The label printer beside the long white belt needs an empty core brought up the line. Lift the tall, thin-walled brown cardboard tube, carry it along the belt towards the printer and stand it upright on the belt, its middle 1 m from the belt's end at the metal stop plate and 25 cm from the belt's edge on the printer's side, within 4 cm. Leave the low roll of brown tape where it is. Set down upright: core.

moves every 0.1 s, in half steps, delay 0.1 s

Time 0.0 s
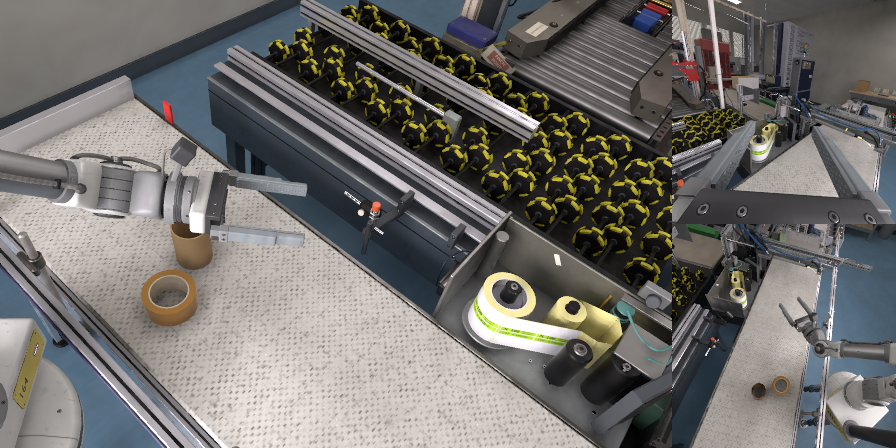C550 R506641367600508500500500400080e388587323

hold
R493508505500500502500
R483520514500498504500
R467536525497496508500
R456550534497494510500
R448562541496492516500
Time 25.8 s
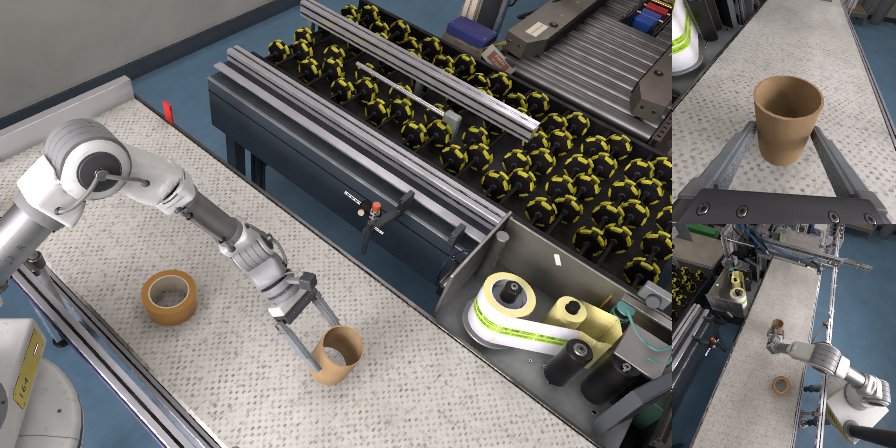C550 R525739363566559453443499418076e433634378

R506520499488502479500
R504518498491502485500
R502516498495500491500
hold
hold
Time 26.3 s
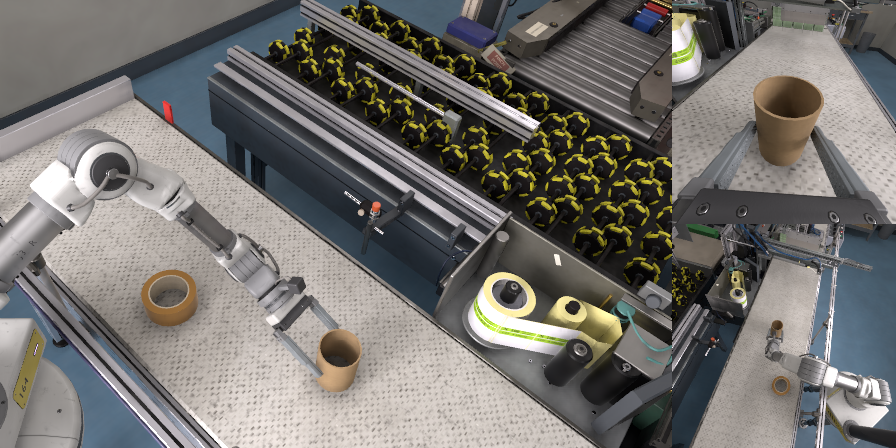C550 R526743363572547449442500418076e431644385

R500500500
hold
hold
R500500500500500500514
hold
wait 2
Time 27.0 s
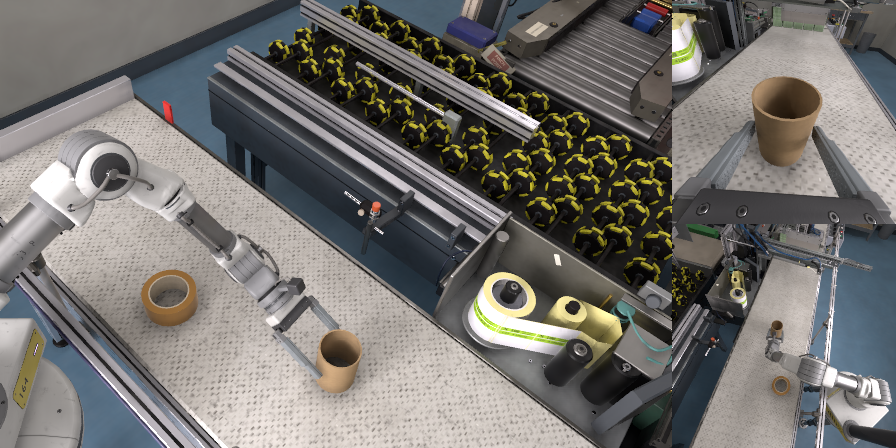C550 R526743363572547449442500418080e431644385

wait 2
R489494507
R476486516502500502500
R465472525505500509500
R461460526510502517500
R463448525516502524500
R466442523520502526500
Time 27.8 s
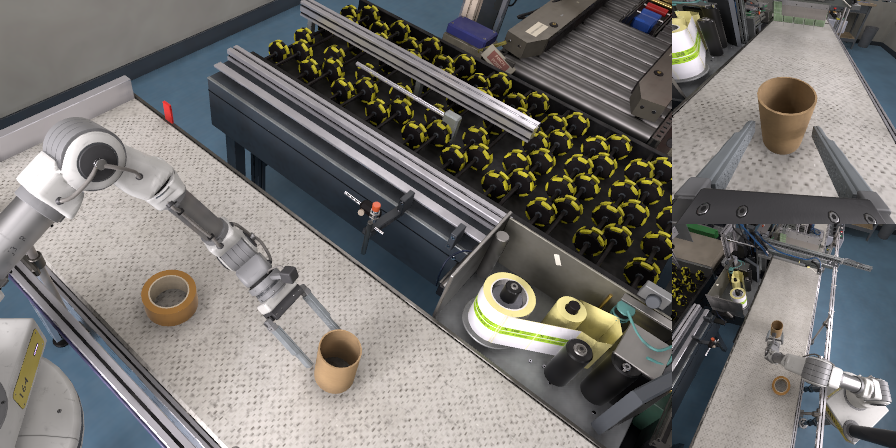C550 R519737368568555451442500419080e428631380

R474440518518502526500
R479442514516500524500
R485450511512500517500
R487460509509500513500
R493476507
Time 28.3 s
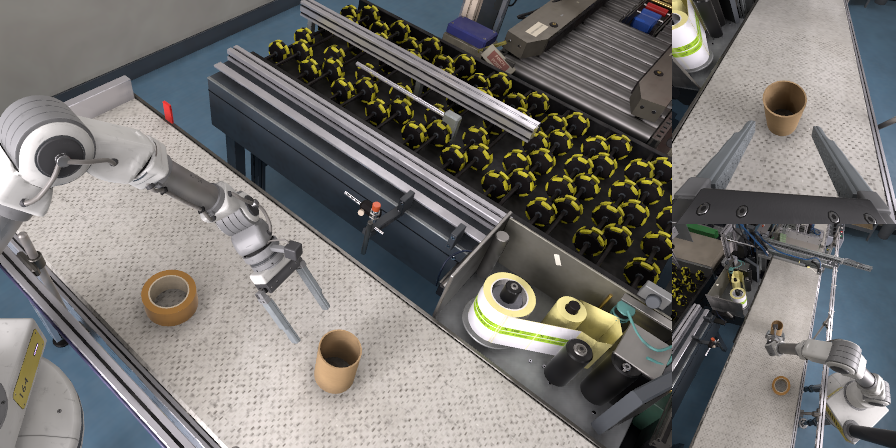C550 R513723372556573460442500419080e427615365

R498490502
hold
hold
hold
hold
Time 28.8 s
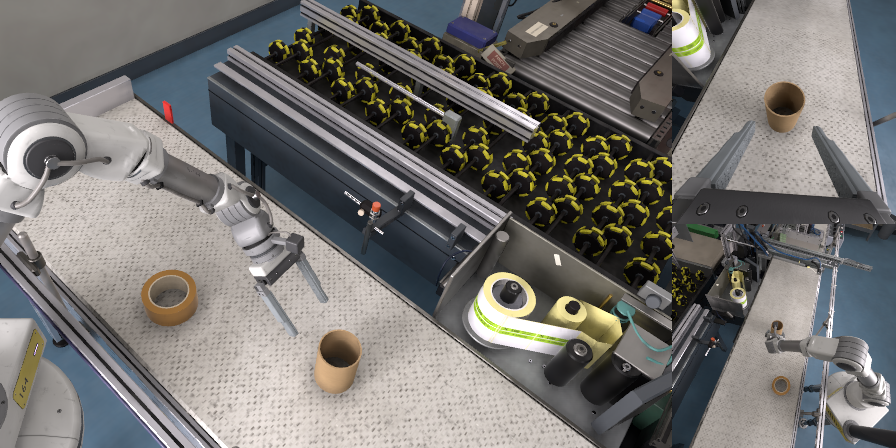C550 R513720373554574461442500419080e427614364

hold
hold
hold
hold
hold
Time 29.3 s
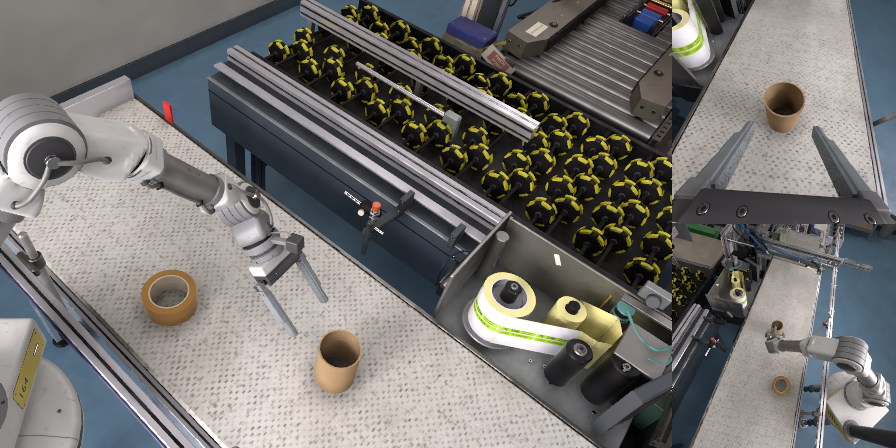C550 R513721372554574461442500419080e427614364

done
